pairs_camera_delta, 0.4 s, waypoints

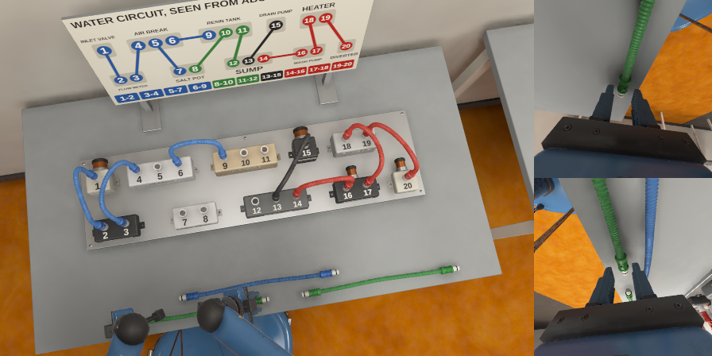R -35 347 1273, 41 12 90, -18 -96 21, 33. L -409 412 1258, -42 26 87, 18 96 -21, 33. Base. Camera 1361, 0 -21 -98

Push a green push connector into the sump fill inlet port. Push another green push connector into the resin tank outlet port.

R: position x=+0 y=+5 z=+24 rotation rx=+0.0 ry=+0.1 rz=-0.1 | L: position x=+0 y=+4 z=+24 rotation rx=-0.3 ry=-0.2 rz=+0.0 | base forward=+0 left=+0 turn_left=+0.0
